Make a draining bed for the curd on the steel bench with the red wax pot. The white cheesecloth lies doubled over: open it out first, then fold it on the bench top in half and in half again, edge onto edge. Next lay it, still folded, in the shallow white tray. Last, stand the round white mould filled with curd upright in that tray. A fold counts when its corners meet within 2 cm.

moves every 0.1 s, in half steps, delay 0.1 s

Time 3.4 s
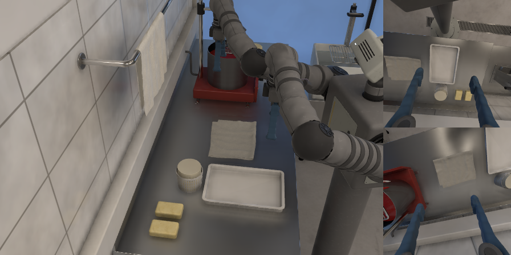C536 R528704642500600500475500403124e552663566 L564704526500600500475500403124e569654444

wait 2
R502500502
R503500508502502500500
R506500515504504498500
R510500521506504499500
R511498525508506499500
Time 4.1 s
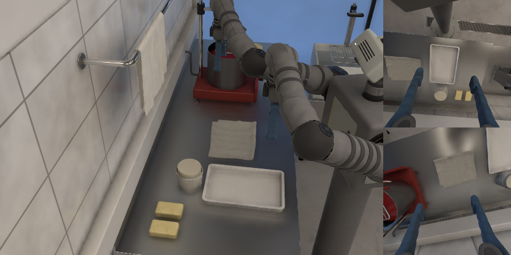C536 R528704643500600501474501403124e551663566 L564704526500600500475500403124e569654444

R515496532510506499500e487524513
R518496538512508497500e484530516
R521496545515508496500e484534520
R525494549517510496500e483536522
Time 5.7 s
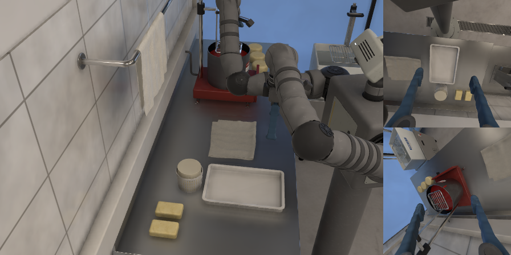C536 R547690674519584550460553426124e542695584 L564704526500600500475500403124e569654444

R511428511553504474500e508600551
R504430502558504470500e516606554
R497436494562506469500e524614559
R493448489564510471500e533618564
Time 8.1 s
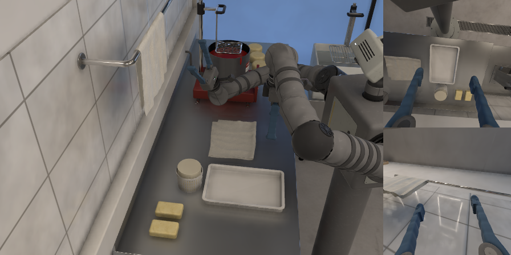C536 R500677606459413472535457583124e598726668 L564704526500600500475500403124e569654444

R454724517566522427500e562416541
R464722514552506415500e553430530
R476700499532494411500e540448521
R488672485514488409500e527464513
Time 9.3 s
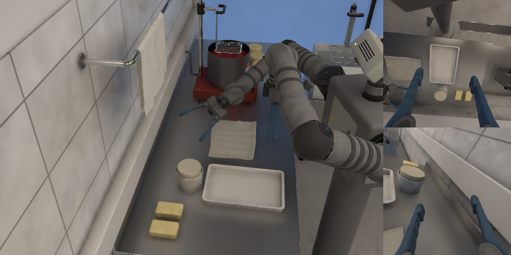C536 R495759598424531443437444553124e610707676 L564704526500600500475500403124e569654444

R542560499500516432500
R542550507501520436500
R541540511503522438500
R542532517504526442500
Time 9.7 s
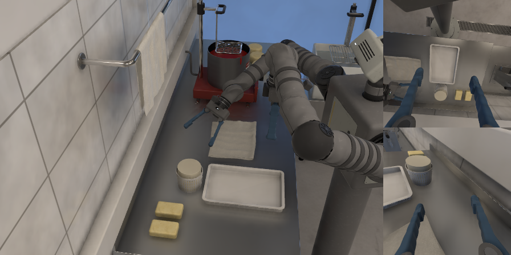C536 R502770598438559447424474560124e609706676 L564704526500600500475500403124e569654444

R542526521506528444500
R542520525508530449500
R543514527507532453500
R543510527509534455500
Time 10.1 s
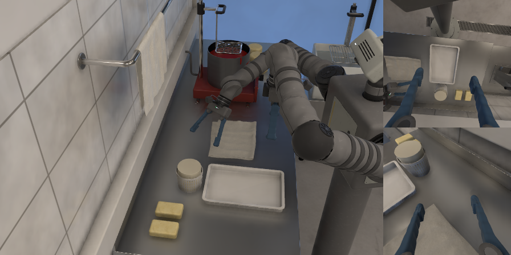C536 R509775601453578458430497571124e607706675 L564704526500600500475500403124e569654444

R543504529511536459500
R541500529510536461500
R541496531510536465500
R541492531512536467500
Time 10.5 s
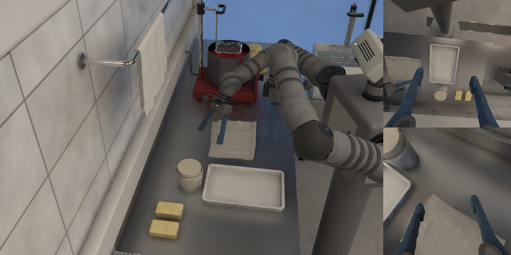C536 R517776606467590470447509584124e605706675 L564704526500600500475500403124e569654444

R539490528511536469500
R537486526511534473500
R536486524511534475500
R536484522511532477500
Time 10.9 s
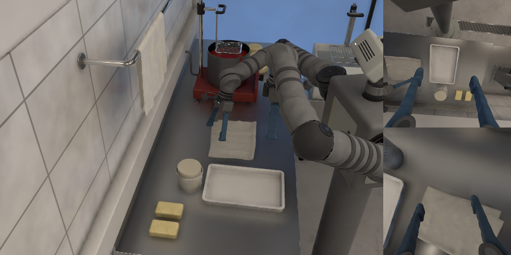C536 R524774611479596482468511594124e603705674 L564704526500600500475500403124e569654444

R534484520510530479500
R530484519510528481500
R528484517510526483500
R527486515510524485500
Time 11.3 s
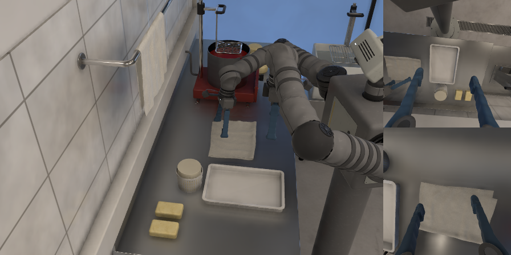C536 R529772614487599489485509599124e602704674 L564704526500600500475500403124e569654444

R525486513508522487500
R521486510507520489500
R519488508507518491500
R515490506505516492500
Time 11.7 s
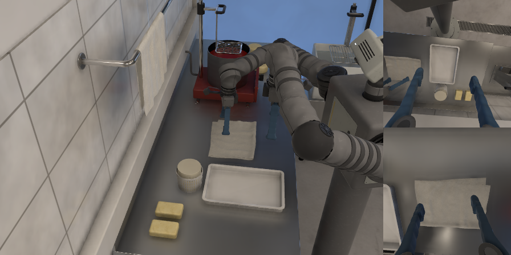C536 R534769617495600496502504600124e601704673 L564704526500600500475500403124e569654444

R513492506505512494500
R509492505503510494500
R506494503502506496500
R504498502
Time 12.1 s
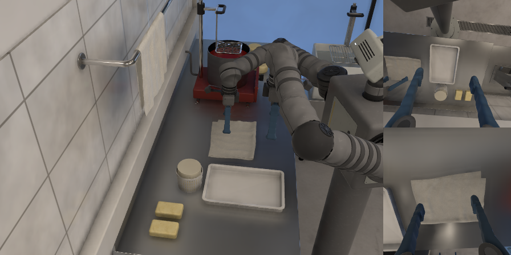C536 R536767618499600499510501599124e600703673 L564704526500600500475500403124e569654444

hold
hold
hold
R500520500500502500486
R500544500500502500476
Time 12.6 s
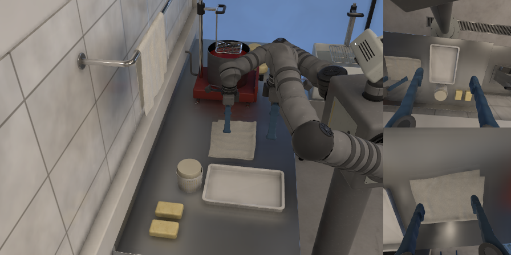C536 R537767618500600500511500599124e600703673 L564704526500600500475500403124e569654444

R500574500
R500592500
R502592500500500500500
R502580500
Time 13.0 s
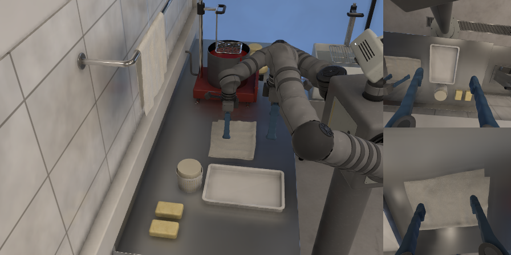C536 R537777618500600500512500599111e599706673 L564704526500600500475500403124e569654444

R500556500
R500536498 L498502502500498500494
R505518494 L491512507500488500500
R511508487 L478526516500472500477
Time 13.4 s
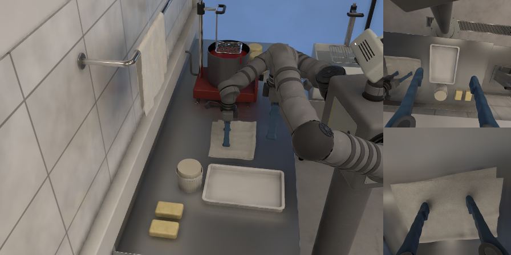C536 R537789618500600500512500599100e599709672 L564704526500600500475500403124e569654444

R527508475 L458550530500446500500
R538508462 L439572542500422500471
R547508455e496500498 L428588550500406500500
R547508455 L426592554500402502491
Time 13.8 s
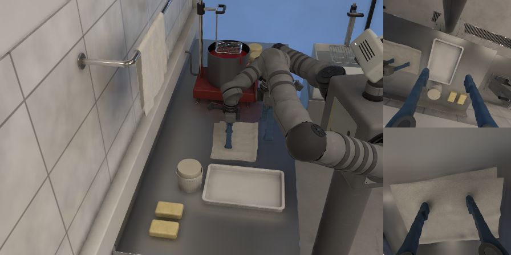C536 R540789614499600500512500599100e599709672 L558711531500600500502500400086e565658448

R540508462 L439578545500418502500
R529508471 L452560535502436502490
R518502482 L459548528502446502500e481544526
R511494491 L456550529502444502480e481548530
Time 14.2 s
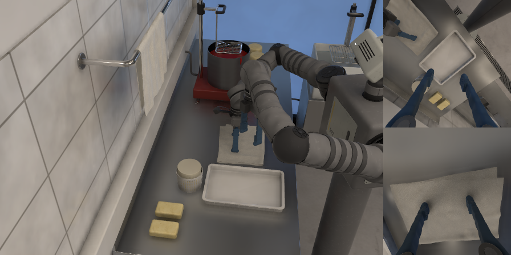C536 R546789608499600500512500599101e598709672 L548724538501600499546499411072e560667457

R504482498 L441570542500426502500
R500468502500500498493 L428590554500406502481
R493462511 L425606562500398502500
R485462525500500500470 L432610567500404502497
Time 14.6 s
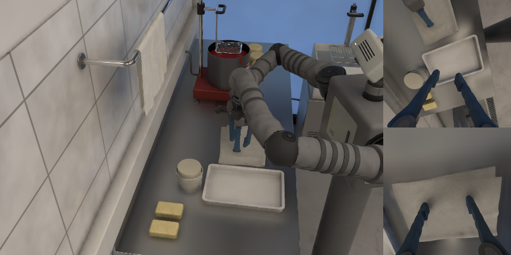C536 R547786607500600500512500599100e598709672 L538736545501600500581499441033e556677464

R468468553 L458610568502432502500
R451474579500500500460 L484606571502460502500e496582568
R437480600500500500460 L506606573502482502500
R434484607500500500469 L516604572
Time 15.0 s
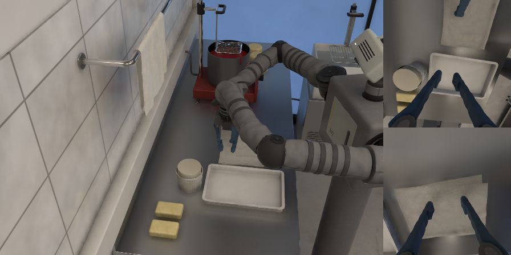C536 R544781612500600500512500599074e601706673 L530752555501600499598499480030e554690477

R441494598 L515600566
R453502579 L508596557
R470514549 L499586544
R485522523 L494574532
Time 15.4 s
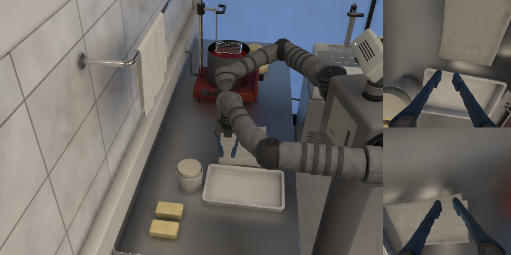C536 R532779631501600499512501599031e603705674 L532772568501600499599499486030e556702489

R495520508 L492550517
R498514502 L493528509
L496512504
hold
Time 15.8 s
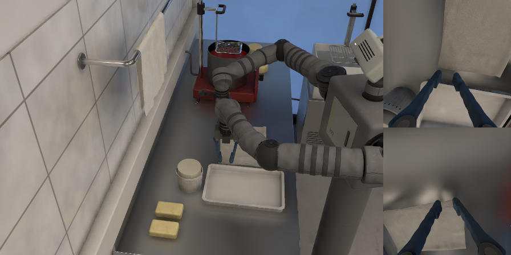C536 R530782634500600500512500599031e603705674 L531782572501600500599499485030e558708494

hold
hold
R500514498 L498508500500504500500
R498526498 L494514499500508500500
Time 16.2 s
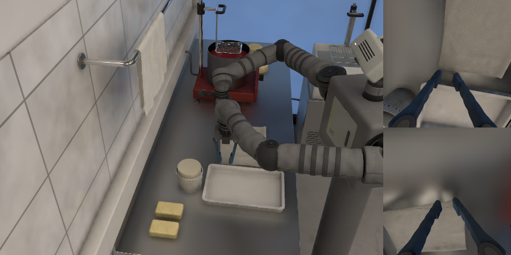C536 R530782634500600500512500599031e603705674 L531783572500600500599500485030e558708494

R498536498500502500500 L494516499500508500500
R498536498 L496514500500506500500
R500528498 L500510500
R500516498
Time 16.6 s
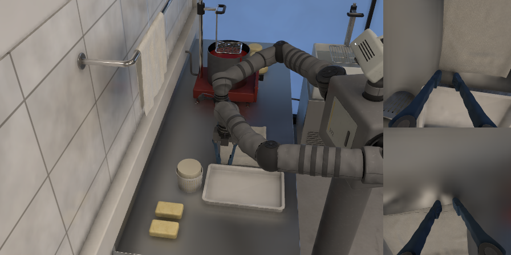C536 R530788633500600500513500599031e602707674 L530785572500600500598500481030e558709494

R500508500
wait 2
R501510494500500500490
R499510490500500500490
R499510490500500500490
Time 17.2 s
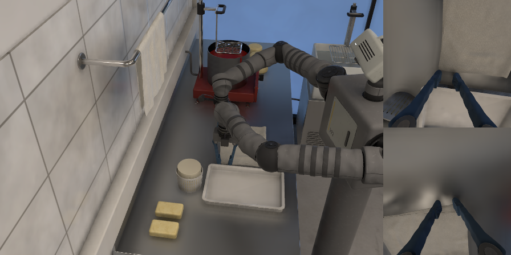C536 R530789633500600500513500599030e602707673 L530785572500600500598500481030e558710494

hold
R502510498500500498490
R502510498500500498490
R502508500500500500494
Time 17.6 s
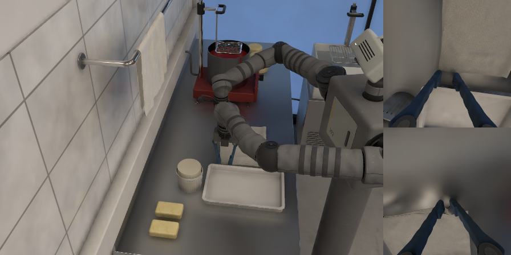C536 R530789632500600500513500599015e601708673 L530785572500600500598500481030e558710494

R502506500500500500495
hold
hold
hold
hold
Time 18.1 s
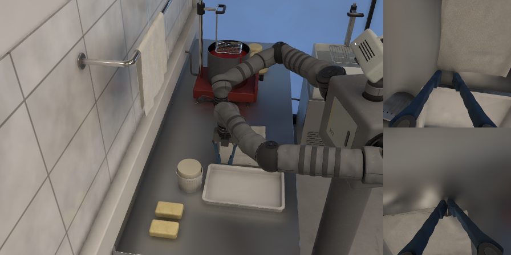C536 R530789632500600500513500599003e601708673 L530785572500600500598500481030e558710494

hold
L498506502
L496514504
L496520504
L498522502
L498518502
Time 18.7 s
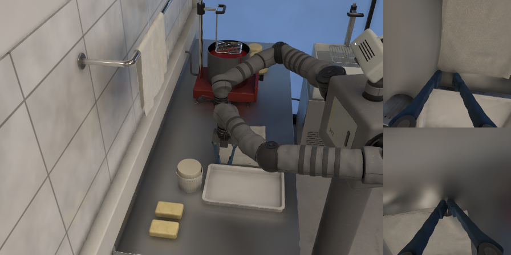C536 R530789632500600500513500599003e601708673 L529787573500600500598500481030e559711495

L498512500
hold
L500508498500498500490
L504510498500498500490
L508510497500500500490
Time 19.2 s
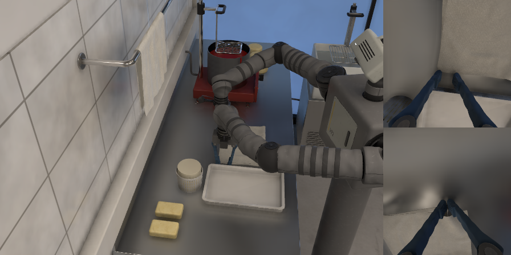C536 R530789632500600500513500599003e601708673 L529789573500600500598500481030e559712495

L508510497498500500500
L506510497498500500490e502512498
L504510498498500500490
L502508498500500500495
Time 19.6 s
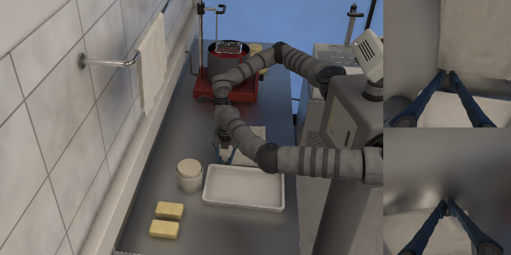C536 R530789632500600500513500599003e601708673 L530789573500600500598500481010e559712495

hold
hold
hold
hold
hold
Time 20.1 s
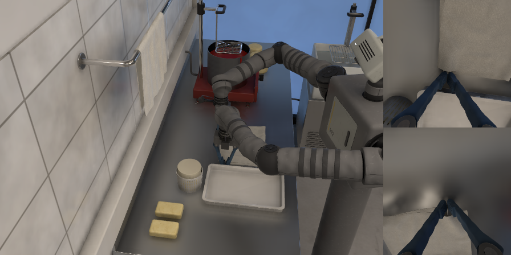C536 R530789632500600500513500599003e601708673 L531789572500600501598500481001e559713494

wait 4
R502500502 L500498500
R502492502 L500490500
R502478500 L500478500
R502462500 L500464500
R506452499 L504454498
R512444497 L510446499
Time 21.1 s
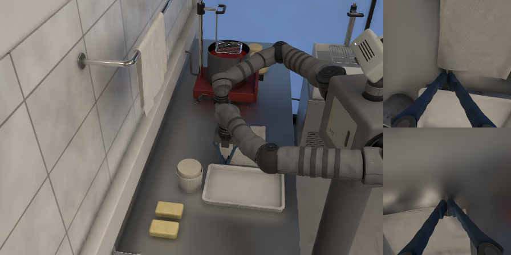C536 R530786632500600500513500599003e601707673 L531786572500600500598500481001e558711494

R523436496 L516438498
R533428496 L523434496
R539426496500502500500 L527430497
R541424494 L530430497
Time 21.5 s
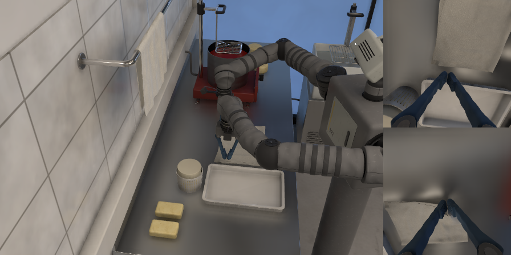C536 R532777632500600500513500599003e605704675 L532778572500600500598500481001e557705492

R541424496 L530430497
R541424496 L530430497e497462492
R541424494500502498500 L529428495e499462492
R543422495 L531428495
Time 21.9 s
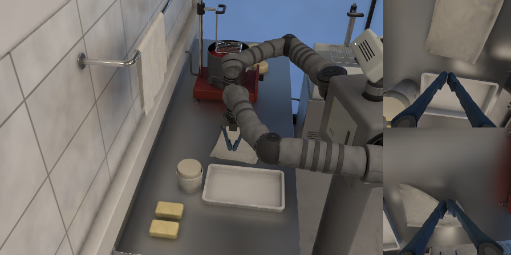C536 R540763631499600500514500599003e611700677 L538764572500600501598501481001e556697490

R547416497 L541422496498500498500
R552410500 L553416498498498496500
R558400500500498498500 L566406501
R564394501 L578400501501498494500
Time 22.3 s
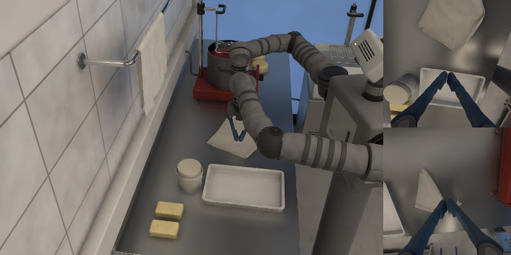C536 R548748630499600500515500599003e616697678 L545751571500600500598500482001e556690488

R568388500500496498500 L587396500499498494500e510444501
R566392501 L585398499499498492500
R550418500 L564424501499498494500
R530450499 L540454500
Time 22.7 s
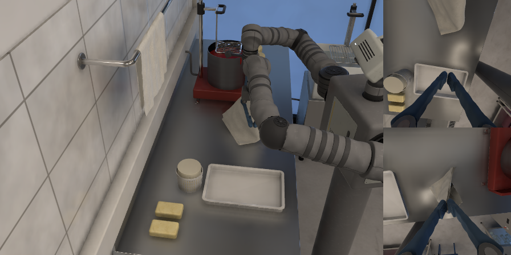C536 R559730630499600501513500599003e621695679 L558734571503600501598497483001e558680488

R516474500 L522476500
R510484499 L514484500
R510484501 L512484501500500498500
R510484501 L512484501
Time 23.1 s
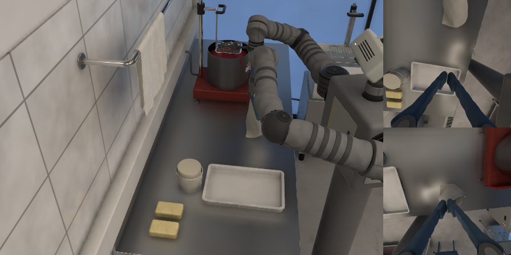C536 R564723630500600500513500599003e621694679 L564727571504600500599496483001e559676489

R510484501 L512484501
R510484501 L512484499
R510484501500498498500 L512486499500498498500
R508484501 L514486500
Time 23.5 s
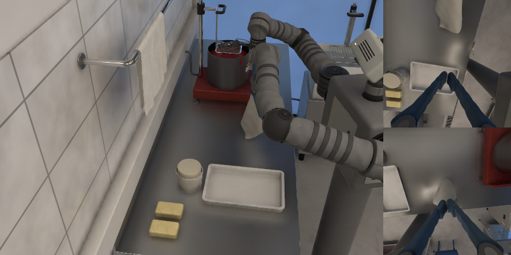C536 R565720631500600500513500599003e621694679 L566724571505600500599495483001e559674489

R510484499 L514486500
R510484499498500500500 L514484500
R510484501 L512484501
R510482501500500500500 L514482502500500498500
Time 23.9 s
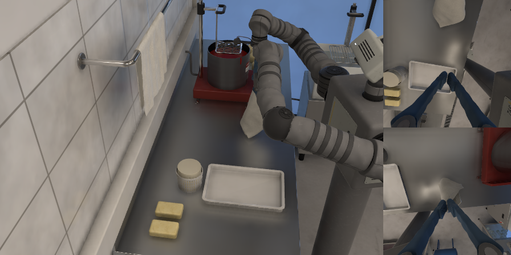C536 R567717631501600500512500599003e621693679 L568722571506600501599494484001e560673489

R516476500 L518476500500500496500
R522468498 L526470499501500494500
R526460499 L530464499501500494500
R527456497500498500500 L532462500501500494500
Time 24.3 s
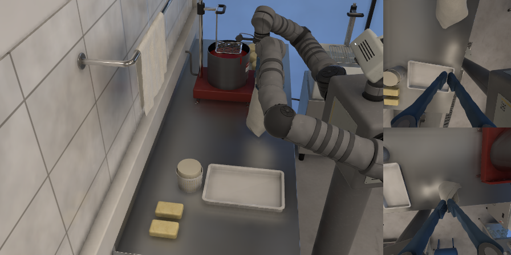C536 R569714631500600500512500599003e623691679 L571719571507600501599493484001e560671489

R526456499 L532460500501498494500e505488507
R536446498e545442493 L543448497502498484500
R555426496e572418486 L561428495501500470500
R571410492e595396474 L575410492503500458500
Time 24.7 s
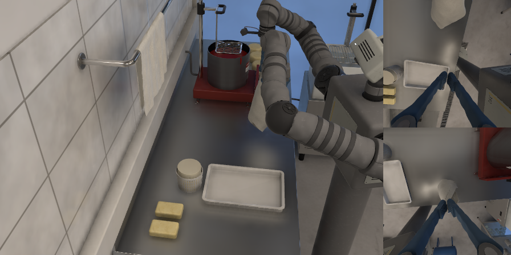C536 R573707631500600500511500599003e628683678 L576712571511599501598490485001e561669490

R580402491e611390462 L581402493503500452500
R580408491e620396451 L583408491505500452500e502494500
R580420491e623410441 L583418491505500456500
R576444490e613434444 L578440491504500466500e498506500
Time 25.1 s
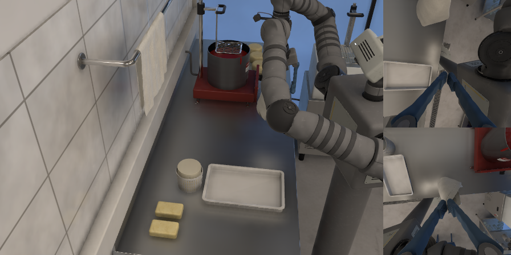C536 R587690629500600500511500599003e646665673 L590695570536593504592465484001e562668491

R567470491e598460451 L567468493502500478500e496508500
R535500496e564480469 L534500498501500492500e499500494
R494526501e517492488 L492526501499500506500e501492492
R449548506 L449548504498500516500
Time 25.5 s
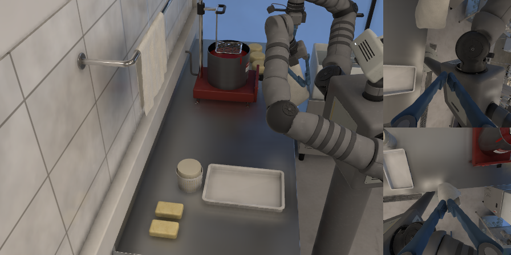C536 R598683628500600500511500599003e663657664 L602688569549587505586452484001e562668491

R419566509 L419566509497500524500
R406580510 L406580510497500528500
R406592510 L402590509497500530500
R408600510 L404596509497500530500
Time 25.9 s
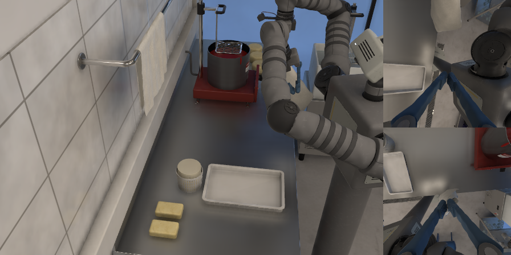C536 R587693629501600500511500599003e654659668 L591698570539592504591462484001e562666489

R408606510e414560535 L406598510497500530500
R408606510e414562531 L406600510497500530500
R408606510e417564525 L408600510499500530500
R408606510e419564519 L408600510499500530500
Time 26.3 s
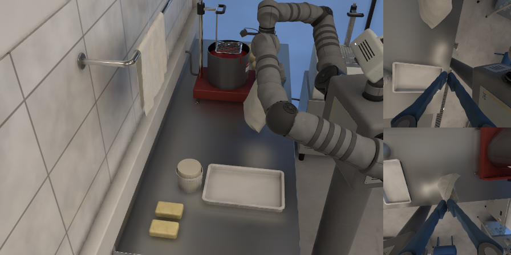C536 R572711631501600499511500599003e639668674 L575715572523597502596477485001e561669489

R408608510e420566515 L409600508499500530500
R412604510502500502500e426566510 L412598510499500528500
R418598513e437550503 L416592511501500524500
R420592515e448512496 L422586513506500521500
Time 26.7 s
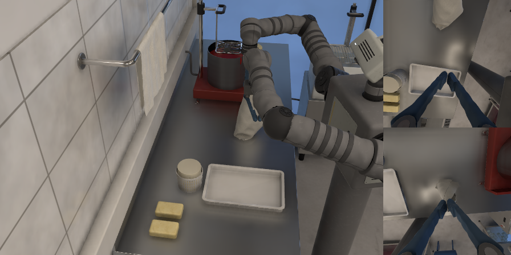C536 R556729633501600499511500599003e625679677 L559732573507600501599493485001e560674490

R420592517e451480489 L422586517510500517500
R417594519e446468482 L419588519515500514500
R415596519 L417590521517500514500
R415596521 L419590523519500512500
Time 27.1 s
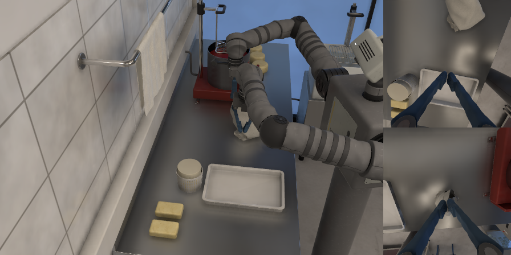C536 R543745635502600500511500599003e615678675 L545747576497600505599504485001e558683490

R415596521 L419590523519500514500e491580491
R415596521 L419590523519500512500e495582493
R417596521 L419590523517498512500e498582496
R417594521 L419588521517498512500
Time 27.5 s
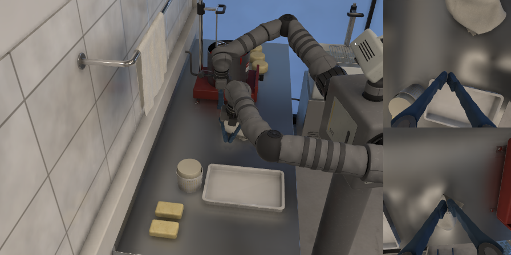C536 R531760639502600500512500599003e602674670 L533761579491599513598511485001e556696489

R419590519 L423584520515500512500
R424582516 L426576516513500511500
R431570508 L434566511509500507500
R439556501e434510456 L441554504508500505500
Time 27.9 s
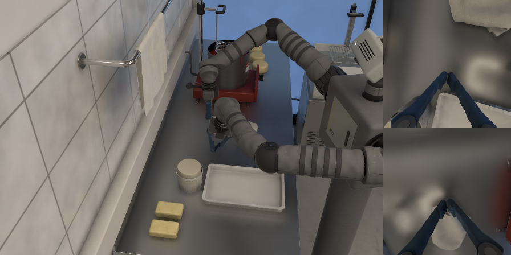C536 R517776642502600500512500599003e587676664 L520776583485596522597518487001e557708490

R449544492e441500455 L451544492
R457536485500498504505e449496456 L459534485502500502507
R466528482e460502465 L466526478
R475520485500500502520 L472520479500500502521
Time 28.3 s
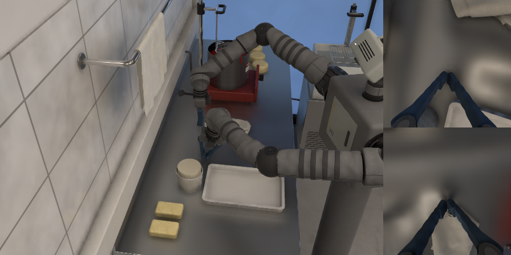C536 R508786642501600500512500599003e576677656 L510785583483595525597521487001e558714493

R486512496 L474510483
R495506508500500500516 L477502491502498500516
R498504516 L476500495500498500500
R500502514 L484502496
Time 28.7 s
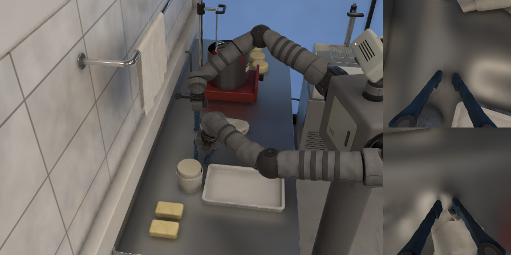C536 R504789641500600500511500599036e572678653 L504787580482595525597522487034e559715492

R501502510
L488502497
hold
hold
